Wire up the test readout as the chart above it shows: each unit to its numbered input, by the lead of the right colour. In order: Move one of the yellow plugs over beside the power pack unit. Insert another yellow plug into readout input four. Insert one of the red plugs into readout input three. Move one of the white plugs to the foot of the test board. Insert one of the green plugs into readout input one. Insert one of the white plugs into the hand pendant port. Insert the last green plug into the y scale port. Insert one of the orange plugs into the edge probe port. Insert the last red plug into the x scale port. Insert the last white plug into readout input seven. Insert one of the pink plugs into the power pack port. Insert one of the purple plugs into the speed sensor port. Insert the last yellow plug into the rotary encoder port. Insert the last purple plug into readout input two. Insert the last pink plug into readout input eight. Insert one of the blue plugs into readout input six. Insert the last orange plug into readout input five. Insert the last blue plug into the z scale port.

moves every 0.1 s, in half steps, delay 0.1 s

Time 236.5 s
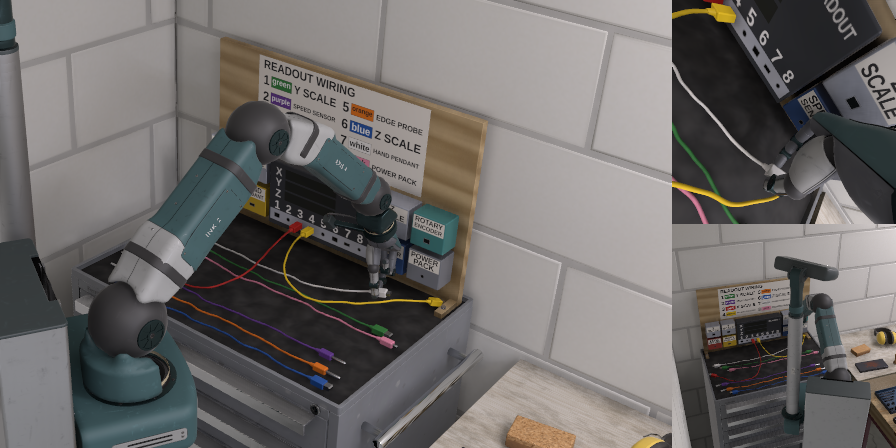C529 R542770679509596475539519590008t515519625i519544617m505540564e482663611

R488486513504474480500
R486492514502474480500
R484496516502472480500
R484500518502472480500
R482502518500472480500
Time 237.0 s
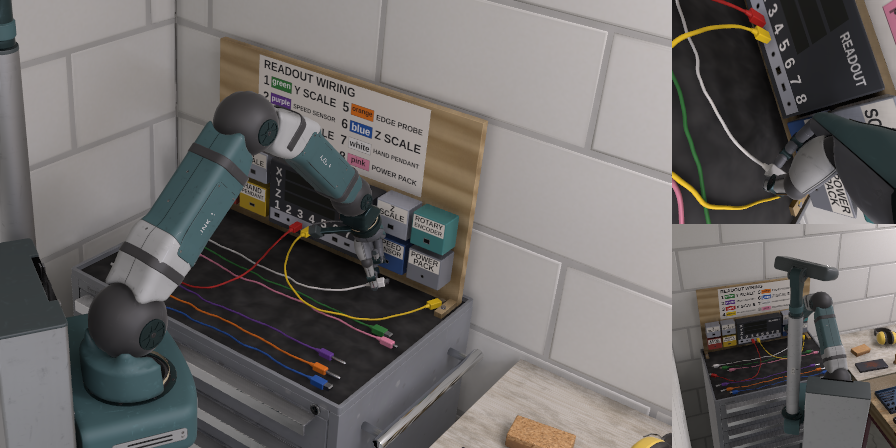C529 R540769683531594482520512597008t515519625i519544617m505540564e478659611

R482502518500474480500
R482502518500474480500
R480504518501474478500
R480506518501474478500
R480508518501474478500
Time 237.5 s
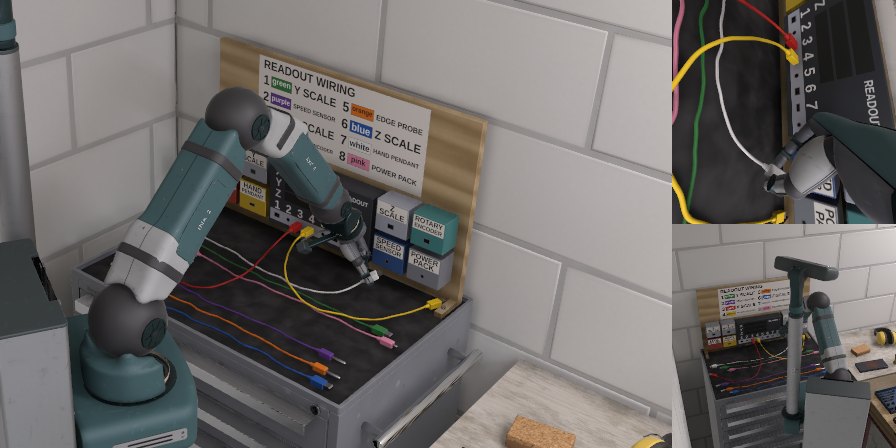C529 R535770688554584494495510599008t515519625i519544617m505540564e475659612

R480508518503476478500
R479508520503476476500
R477514521503476476500
R477526525505478476500
R479538524507480477500
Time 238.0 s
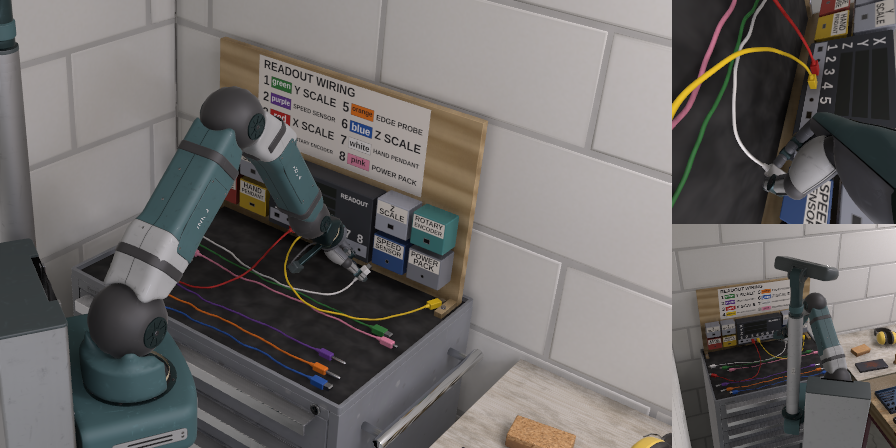C529 R530773694569571508478510597008t515519625i519544617m505540564e473661616

R483536520508486481500
R486530514506490487500
R491518507
R496506501
hold
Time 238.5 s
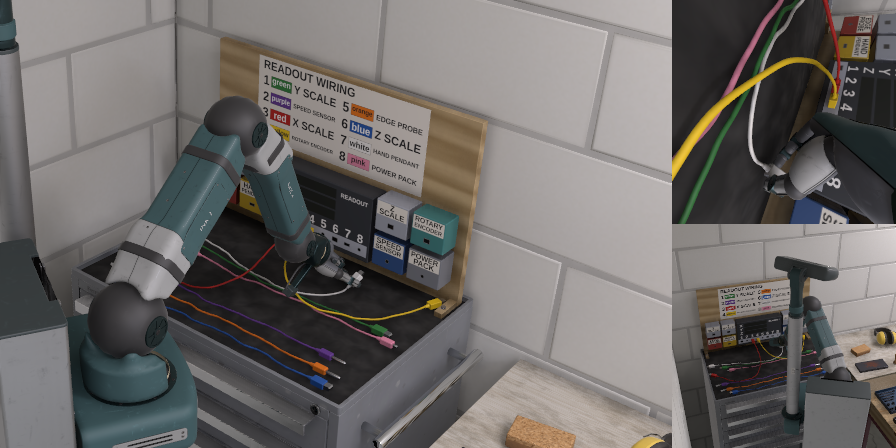C529 R528779698575563517471509595008t514519625i519544617m505540564e474666621

hold
hold
R500506500t501503500i501497499
R500510500t501502500i500498499
R500512500
R500510500
